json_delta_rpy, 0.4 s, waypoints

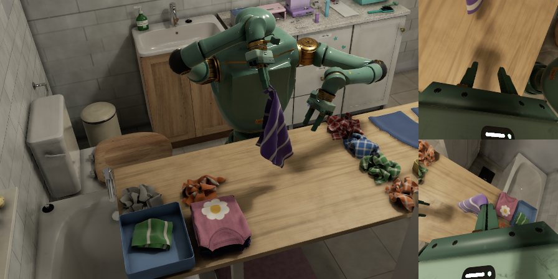R 524 -116 455, 64 0 -77, 52 -73 43, 2. L 449 105 176, 13 -49 -86, -98 -19 -4, 45. Base. Camera 1736 -585 1243, -77 16 -62, 26 96 -7

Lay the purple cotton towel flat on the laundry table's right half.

{"right": {"position": {"x": 4.3, "y": -7.3, "z": 0.0}, "rotation": {"roll": 10.2, "pitch": 2.7, "yaw": -13.7}, "grip": 0.03}, "left": {"position": {"x": -0.3, "y": -20.6, "z": 10.0}, "rotation": {"roll": -6.1, "pitch": -0.9, "yaw": 3.8}}, "base": {"forward": -0.1, "left": 0.1, "turn_left": 0.0}}
